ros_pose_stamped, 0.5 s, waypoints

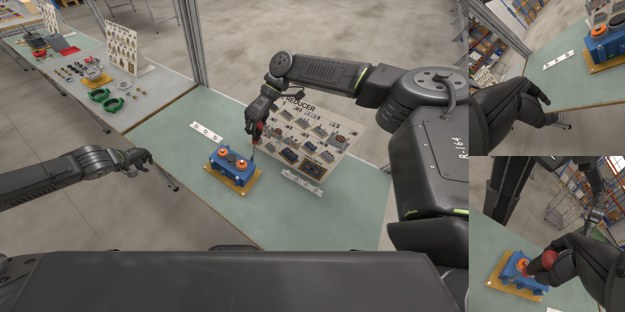R 506 -75 1146, 0 0 -100, -66 75 0, 27, tips 13 18 105, 20 57 106, 5 58 105, -8 34 56, -18 33 50. L 421 324 1042, 0 0 -100, -99 17 0, 10, tips 13 -24 105, 13 -56 106, 5 -37 62, -9 -34 55, -18 -33 50. Base. Head 0 56. Camera 125 2 1550, 56 0 -83, 0 -100 0
right_pose: {position: {x: 0.5056, y: -0.0752, z: 1.1465}, orientation: {x: 0.352, y: -0.936, z: -0.001, w: 0.001}}
right_gripper: {position: 0.0266}
right_thumb: {thumb_x: 0.0128, thumb_y: 0.0182, thumb_z: 0.1048}
right_index: {index_x: 0.0199, index_y: 0.0574, index_z: 0.1063}
right_middle: {middle_x: 0.0049, middle_y: 0.0575, middle_z: 0.1054}
right_ring: {ring_x: -0.0083, ring_y: 0.0341, ring_z: 0.0559}
right_little: {little_x: -0.0175, little_y: 0.0332, little_z: 0.0503}
left_pose: {position: {x: 0.4211, y: 0.3241, z: 1.0422}, orientation: {x: 0.645, y: -0.764, z: -0.001, w: 0.001}}
left_gripper: {position: 0.0099}
left_thumb: {thumb_x: 0.0130, thumb_y: -0.0237, thumb_z: 0.1050}
left_index: {index_x: 0.0127, index_y: -0.0557, index_z: 0.1057}
left_middle: {middle_x: 0.0054, middle_y: -0.0367, middle_z: 0.0623}
left_ring: {ring_x: -0.0085, ring_y: -0.0339, ring_z: 0.0553}
left_little: {little_x: -0.0181, little_y: -0.0332, little_z: 0.0497}
base: {forward: 0.0000, left: 0.0000, turn_left: 0.000}
head: {pan: 0.000, tilt: 0.976}

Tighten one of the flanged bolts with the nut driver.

right_pose: {position: {x: 0.5058, y: -0.0763, z: 1.1456}, orientation: {x: -0.109, y: -0.994, z: 0.005, w: 0.000}}
right_gripper: {position: 0.0080}
right_thumb: {thumb_x: 0.0159, thumb_y: 0.0469, thumb_z: 0.0945}
right_index: {index_x: 0.0180, index_y: 0.0392, index_z: 0.1006}
right_middle: {middle_x: 0.0050, middle_y: 0.0451, middle_z: 0.1005}
right_ring: {ring_x: -0.0083, ring_y: 0.0341, ring_z: 0.0525}
right_little: {little_x: -0.0177, little_y: 0.0333, little_z: 0.0468}
left_pose: {position: {x: 0.4209, y: 0.3233, z: 1.0425}, orientation: {x: 0.645, y: -0.764, z: -0.001, w: 0.001}}
left_gripper: {position: 0.0096}
left_thumb: {thumb_x: 0.0128, thumb_y: -0.0232, thumb_z: 0.1050}
left_index: {index_x: 0.0126, index_y: -0.0554, index_z: 0.1057}
left_middle: {middle_x: 0.0053, middle_y: -0.0360, middle_z: 0.0617}
left_ring: {ring_x: -0.0086, ring_y: -0.0339, ring_z: 0.0550}
left_little: {little_x: -0.0181, little_y: -0.0333, little_z: 0.0497}
base: {forward: 0.0000, left: -0.0001, turn_left: 0.000}
head: {pan: -0.002, tilt: 0.976}
